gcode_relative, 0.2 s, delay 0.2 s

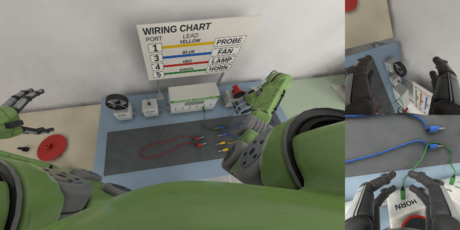R 429 -479 62, -2 33 -94, 1 94 33, 24, tips 19 -21 147, 18 20 147, -18 23 147, -18 -23 146. L 398 438 349, 70 -11 -71, 69 -15 71, 126, tips 18 74 147, 18 -74 147, -18 -74 147, -18 74 147. Base. Head -9 63. Camera 96 -10 777, 45 -7 -89, -15 -99 0

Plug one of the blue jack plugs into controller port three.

T1 G91 G1 X-5.4 Y5.9 Z13.0 A-3.3 B-0.6 C2.8 S26.2
T1 M100 (middle) 0.0 -1.1 -0.1
T1 M100 (ring) 0.0 1.0 0.0
